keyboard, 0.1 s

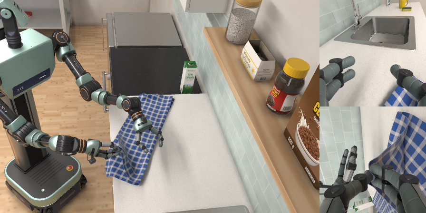R -96 1152 920, 92 35 19, -35 94 -7, 0, tips 0 -6 146, 12 4 146, -12 4 148. L 71 1138 946, 49 37 -79, -87 15 -47, 56, tips 0 37 145, 12 -36 147, -12 -36 147. Camera 2194, 6 68 73, 100 -9 0

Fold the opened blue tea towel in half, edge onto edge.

R> d5 r8 w1 j1 L> d2 r2 w3
